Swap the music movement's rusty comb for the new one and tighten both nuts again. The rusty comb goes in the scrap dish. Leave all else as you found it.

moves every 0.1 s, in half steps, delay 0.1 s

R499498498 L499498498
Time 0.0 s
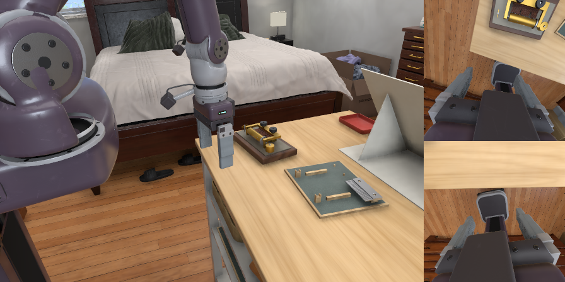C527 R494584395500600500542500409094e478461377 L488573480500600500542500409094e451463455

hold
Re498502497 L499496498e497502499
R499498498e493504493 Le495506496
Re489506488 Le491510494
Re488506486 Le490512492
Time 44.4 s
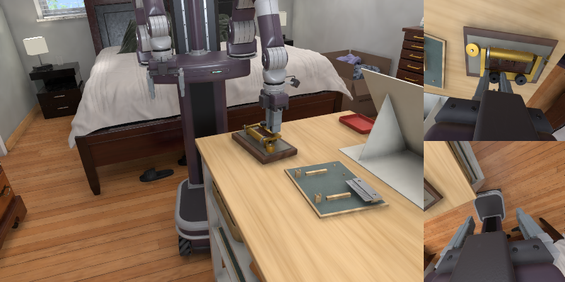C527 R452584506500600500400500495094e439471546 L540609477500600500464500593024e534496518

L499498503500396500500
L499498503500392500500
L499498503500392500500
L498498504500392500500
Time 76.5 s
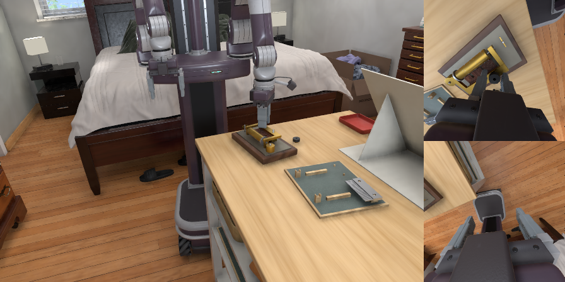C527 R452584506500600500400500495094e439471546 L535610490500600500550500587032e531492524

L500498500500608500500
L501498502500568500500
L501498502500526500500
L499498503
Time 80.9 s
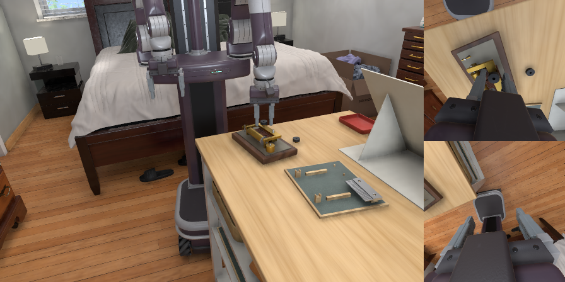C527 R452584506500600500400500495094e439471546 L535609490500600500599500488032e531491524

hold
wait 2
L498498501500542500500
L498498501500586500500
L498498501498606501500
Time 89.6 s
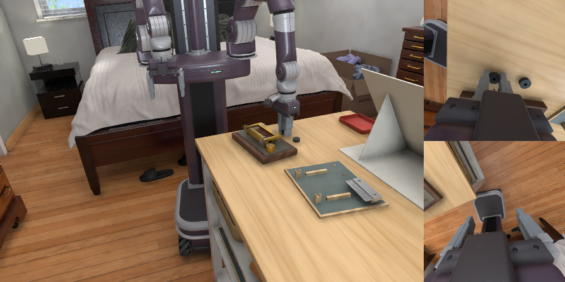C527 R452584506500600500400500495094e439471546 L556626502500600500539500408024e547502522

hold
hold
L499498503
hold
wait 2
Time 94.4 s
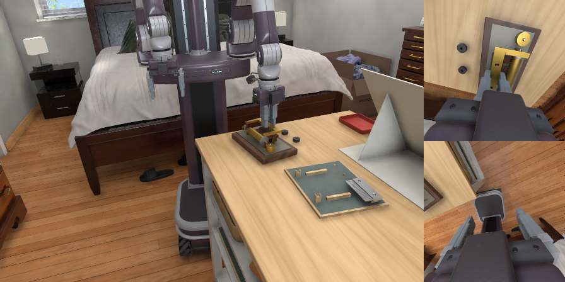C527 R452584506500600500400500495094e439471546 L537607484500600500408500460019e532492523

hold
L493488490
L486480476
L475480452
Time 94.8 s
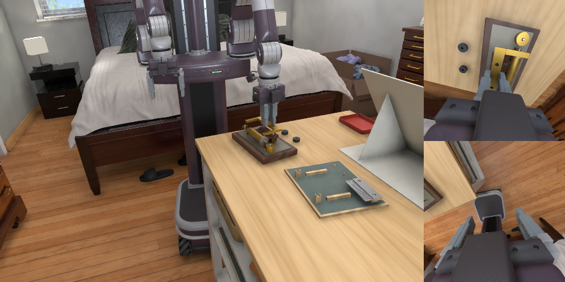C527 R452584506500600500400500495094e439471546 L537605482500600500408500460019e531492523

L467488428498502501500
L459500410498504501500
L454510399498504501500
L451524398
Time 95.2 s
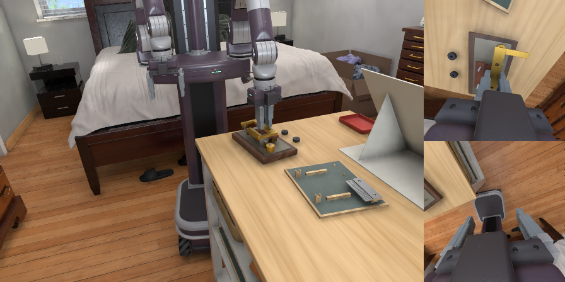C527 R452584506500600500400500495094e439471546 L531604469500600501408500461019e528496517

L452536402
L457552418
L466560434
L478562457497498499500
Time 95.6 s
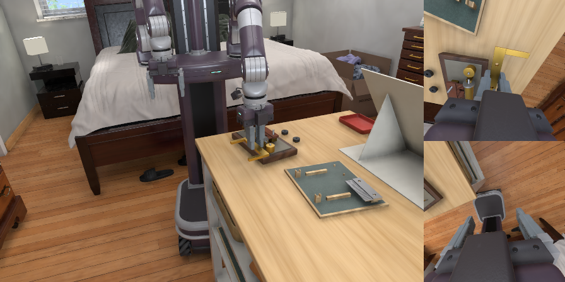C527 R452584506500600500400500495094e439471546 L521613447500600501408501462019e522519503

L487556477497496499500
L494542492
L499526498
L501514502498500501500
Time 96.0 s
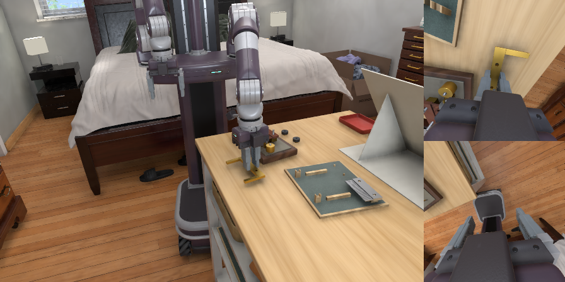C527 R452584506500600500400500495094e439471546 L518624443500600501408501460019e520530501

L502508503
L501504504
hold
hold
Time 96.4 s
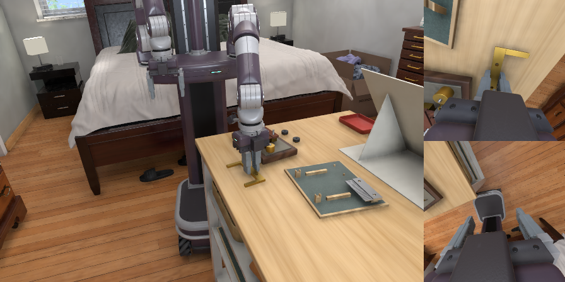C527 R452584506500600500400500495094e439471546 L518626443500600500408500460019e521530501

hold
L501500502500500500515
L501500502500500500511
hold
hold
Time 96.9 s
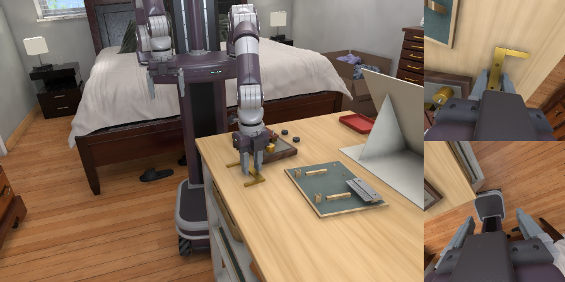C527 R452584506500600500400500495094e439471546 L518626443500600500408500460030e521531501

hold
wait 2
L499482503500498500500
L499464503500494500540
L500440507500480500540
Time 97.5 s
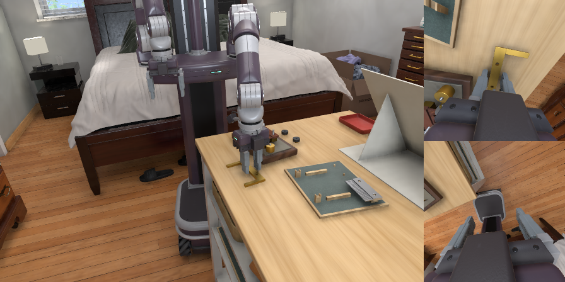C527 R452584506500600500400500495094e439471546 L518624443500600500409500459030e521530501

L503422512500464500540
L512404526500448500533
L522398540500438500500
L532408565500428500500
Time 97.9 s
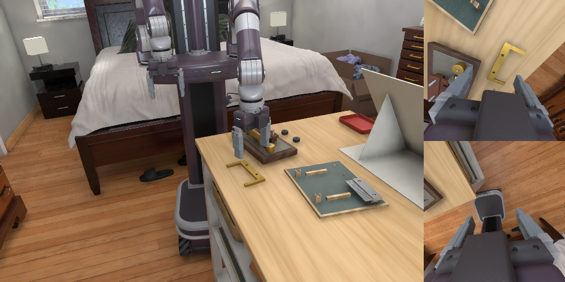C527 R452584506500600500400500495094e439471546 L520608446500600500424500435094e521516504

L539428584503422501500
L546458597503418501500
L547486603503416501500
L546510601503416501500
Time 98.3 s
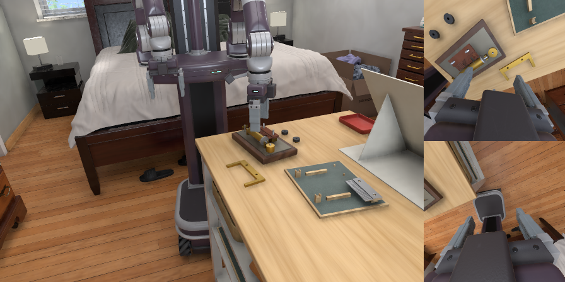C527 R452584506500600500400500495094e439471546 L528596463500600499470499405094e526496516

L543524594502418499500
L534534576502426499500
L522538558502440499500
L513534534502458499500
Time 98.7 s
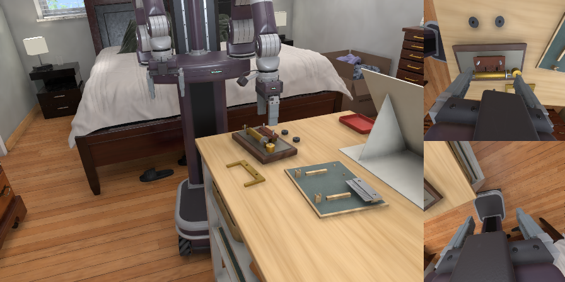C527 R452584506500600500400500495094e439471546 L536601480500600499525499403094e530490524

L506526516500476500500
L502516506500490500500
L499506503
L499500503
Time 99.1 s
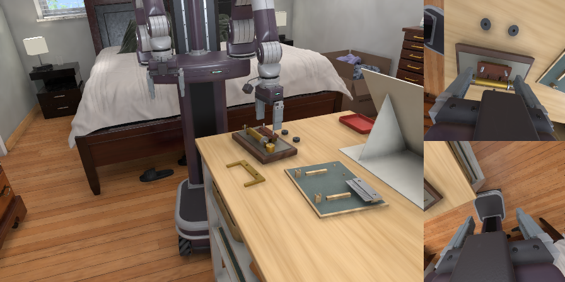C527 R452584506500600500400500495094e439471546 L537606483500600500540500408094e532492523

L499498503500500500500
hold
hold
L499514503
L501530504
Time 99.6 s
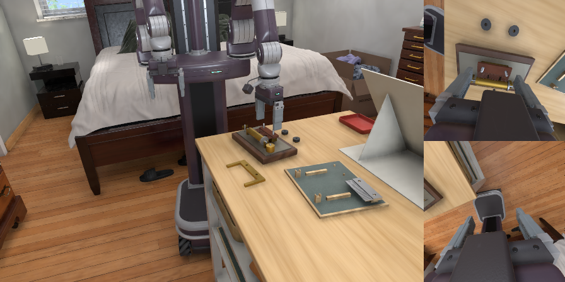C527 R452584506500600500400500495094e439471546 L537606484500600500540500408094e532492523

L501534504
L499528503
L498520501
L498512501
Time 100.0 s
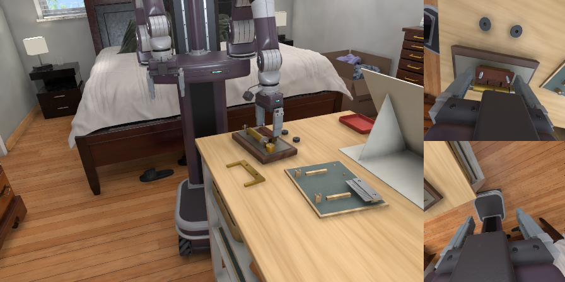C527 R452584506500600500400500495094e439471546 L538613484500600500540500408094e532496520

L498504501
hold
hold
L500498500500498500482
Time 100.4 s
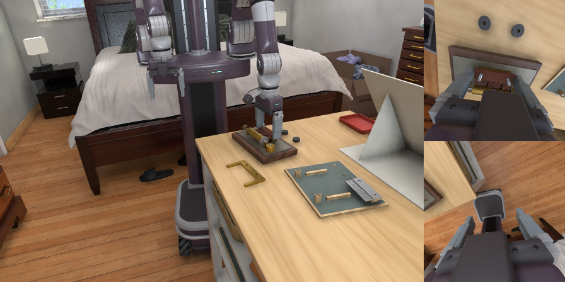C527 R452584506500600500400500495094e439471546 L537615484500600500540500408094e532498519

hold
L499500503
hold
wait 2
L499488503
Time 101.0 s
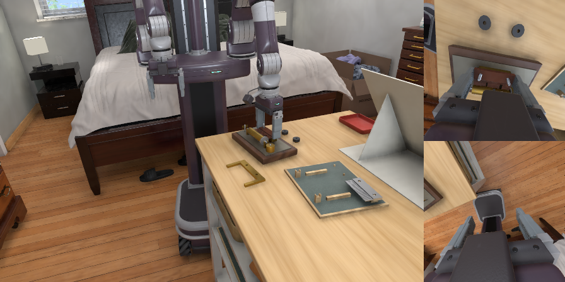C527 R452584506500600500400500495094e439471546 L537615484500600500540500409087e532498519

L498476501
L500466500
L501466502
L501472502
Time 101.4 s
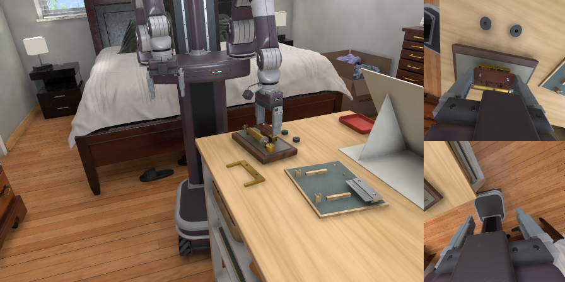C527 R452584506500600500400500495094e439471546 L537609484500600500540500409087e532494522

L501478502
L500486500
hold
hold
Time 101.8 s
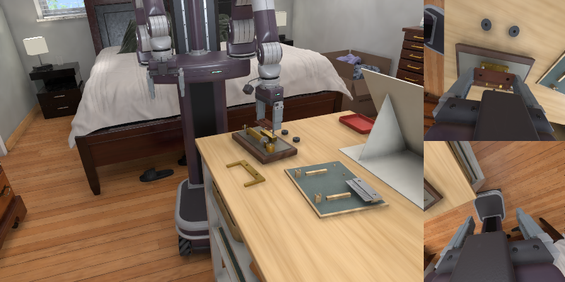C527 R452584506500600500400500495094e439471546 L537607483500600500541500409087e532492523

L499498503
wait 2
L513488506500504500500
L531482511500506500500
L557482517
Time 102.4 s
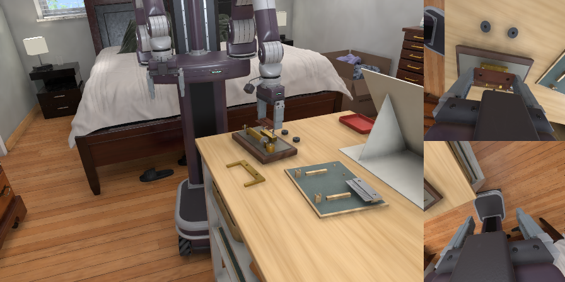C527 R452584506500600500400500495094e439471546 L539606484500600500539500408087e532492523

L582486525
L602492530500496500500
L612496534499494498500
L617500538
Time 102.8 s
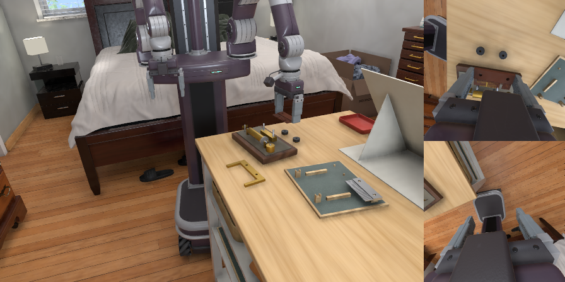C527 R452584506500600500400500495094e439471546 L557604489499600500540500408087e542490527

L618500539501498497500
L618504539
L617506538501502497500
L617506538501504497500
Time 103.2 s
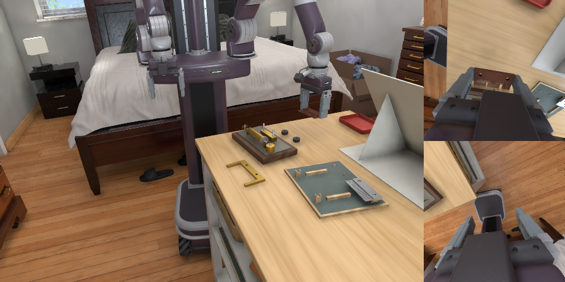C527 R452584506500600500400500495094e439471546 L584605497499600500540500408087e559493532

L618506537501506497500
L617510535501506497500
L612512534501506497500
L606514533501506497500
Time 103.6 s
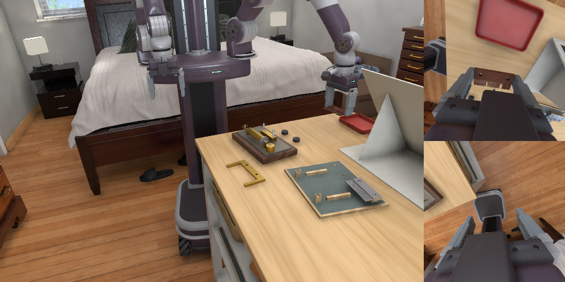C527 R452584506500600500400500495094e439471546 L606607504499600500537500407087e569498535

L600516532499508498500
L587516526499510498500
L568516519501510497500
L542518513501510497500
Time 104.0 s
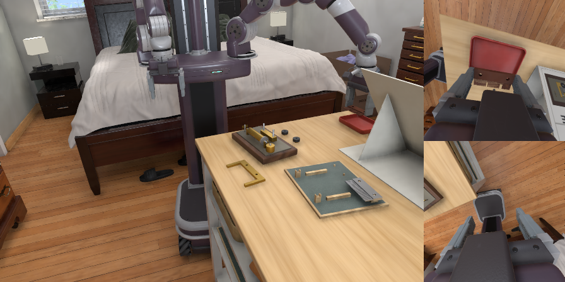C527 R452584506500600500400500495094e439471546 L625611509499600500531500405087e581507539

L519518507499508498500
L505512504
L501506502
hold
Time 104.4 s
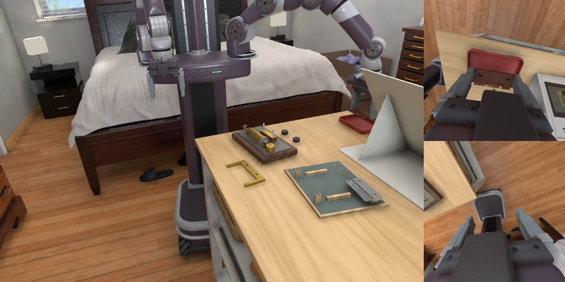C527 R452584506500600500400500495094e439471546 L629614511500600500527500404087e584512540

hold
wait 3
L496494501
hold
hold
